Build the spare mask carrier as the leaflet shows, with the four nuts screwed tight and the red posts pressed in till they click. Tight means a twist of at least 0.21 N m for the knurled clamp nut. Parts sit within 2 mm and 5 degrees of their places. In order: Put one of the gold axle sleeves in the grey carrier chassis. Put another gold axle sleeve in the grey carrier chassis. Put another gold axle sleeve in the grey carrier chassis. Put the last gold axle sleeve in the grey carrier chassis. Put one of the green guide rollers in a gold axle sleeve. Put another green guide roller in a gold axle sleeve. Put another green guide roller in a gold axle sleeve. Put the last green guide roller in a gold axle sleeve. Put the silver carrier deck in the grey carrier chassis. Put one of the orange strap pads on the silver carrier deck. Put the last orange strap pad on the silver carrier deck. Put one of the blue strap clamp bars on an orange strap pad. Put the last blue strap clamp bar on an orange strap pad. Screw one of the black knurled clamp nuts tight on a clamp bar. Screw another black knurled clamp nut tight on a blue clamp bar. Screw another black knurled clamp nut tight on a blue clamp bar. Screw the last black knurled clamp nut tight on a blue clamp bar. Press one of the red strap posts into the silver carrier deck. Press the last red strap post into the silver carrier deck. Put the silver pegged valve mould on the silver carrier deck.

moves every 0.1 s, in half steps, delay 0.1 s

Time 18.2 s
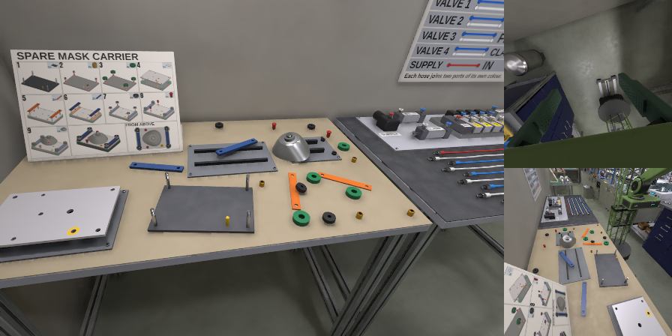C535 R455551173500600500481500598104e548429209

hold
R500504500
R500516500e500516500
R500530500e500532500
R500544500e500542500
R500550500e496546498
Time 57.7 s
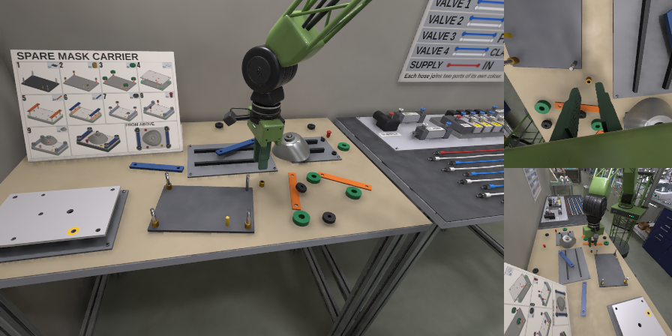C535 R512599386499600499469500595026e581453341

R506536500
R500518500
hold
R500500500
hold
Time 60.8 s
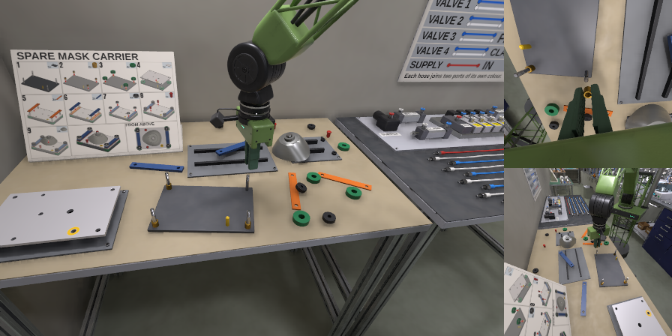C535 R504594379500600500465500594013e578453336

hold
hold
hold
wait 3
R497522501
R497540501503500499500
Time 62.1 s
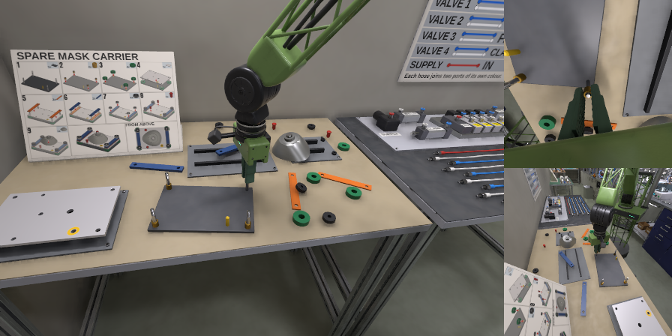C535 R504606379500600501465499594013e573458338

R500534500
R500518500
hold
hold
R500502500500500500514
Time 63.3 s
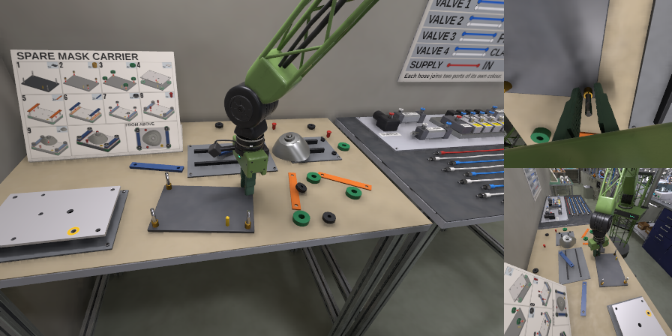C535 R504612378500600501465500593022e571462339

R550456516500506500500
R580474527498512499500
R598486535498514499500
R603496534500512500530
R603502534500512500500
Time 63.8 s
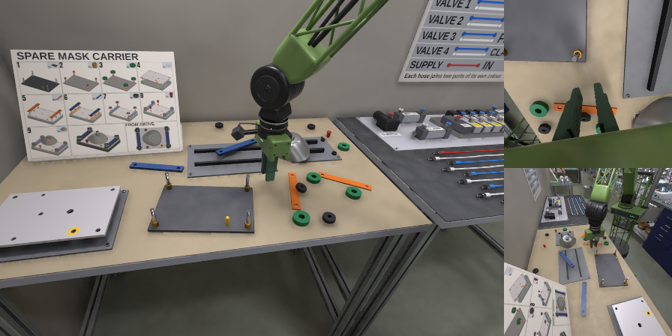C535 R522604385500600500472500596022e585451344

R603502534498512499500
R595502531498512499500
R585504529500512500500
R564502523500508500500
R541498515500504500500
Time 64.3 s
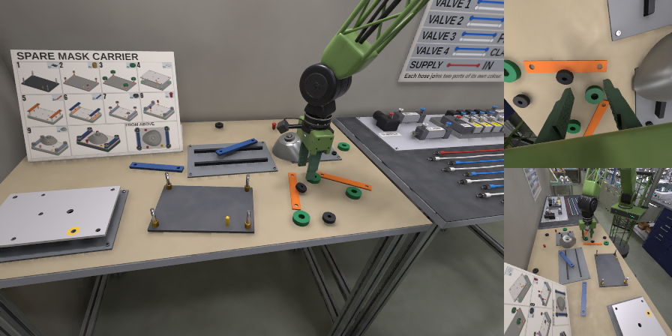C535 R545605393500600500482500598052e596447350

R519500506
hold
hold
hold
hold
R500516500501500498500
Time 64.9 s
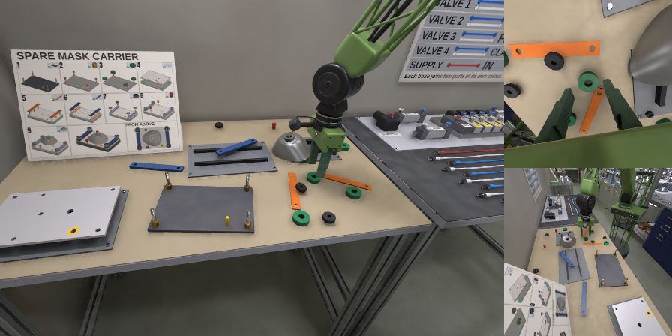C535 R551605395500600500484500599052e599445352

R502532501
R499540502
R500534500
R500520500
hold
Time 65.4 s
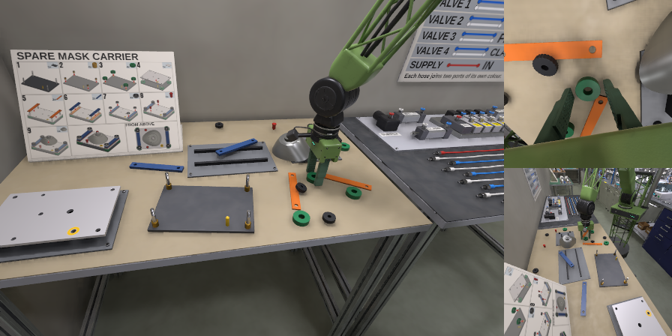C535 R551613395500600500484500599052e595451355

hold
R500500500
R500502500500502500460
R500500500500502500460
R500500500500500500460
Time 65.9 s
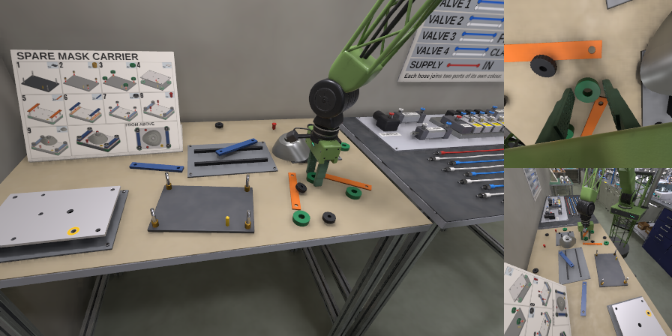C535 R551613395500600500485500599045e595450356

R500500500500500500460
hold
hold
hold
hold
R491478496500498500500
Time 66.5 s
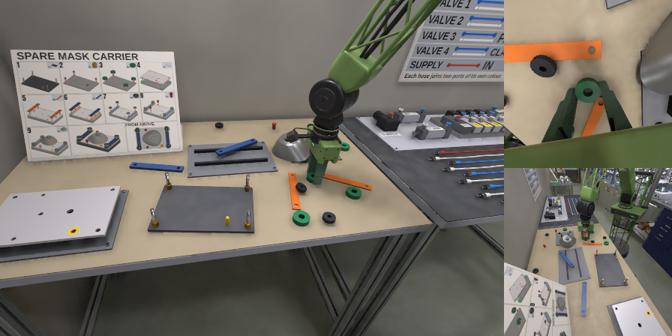C535 R551613395500600500485500599039e595451356

R475456492500496500500
R446450479500494500500
R417458472500490500500
R403462468500488500500
R402460465500488500500
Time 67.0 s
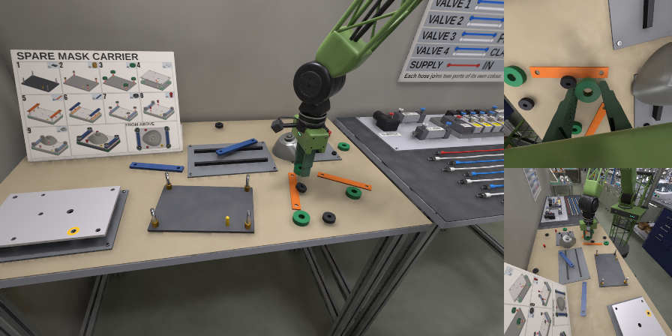C535 R537602390501600500479500598039e593447348

R400462465499488502500
R402462465499486502500
R408464470500488500500
R416470473500490500500
R438478478499492502500
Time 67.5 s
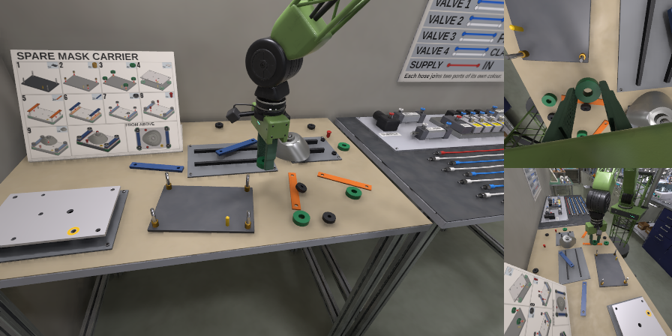C535 R511592381501600500468500595039e583449338

R460484486
R481490494499498502500
R493498497
hold
hold
hold
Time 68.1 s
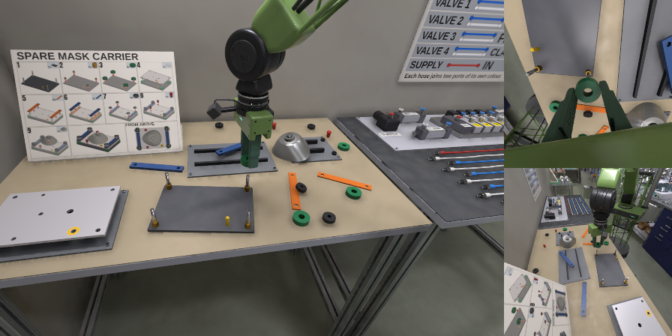C535 R504589378500600499465500594039e579451335

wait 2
R499532502501500498500
R500562500
R500570500
R503554499
R500542500
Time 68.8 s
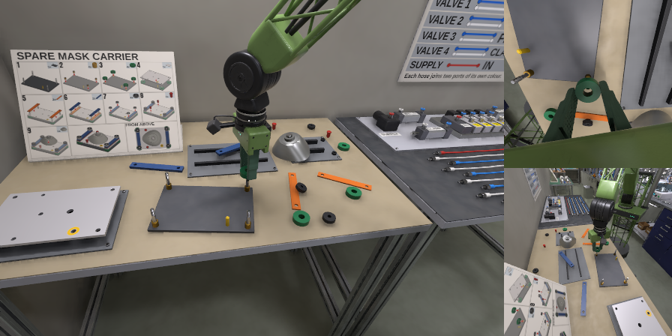C535 R503599379501600500465501594038e575456337

R500538500
R500528500
R500522500
R500522500
R500518500
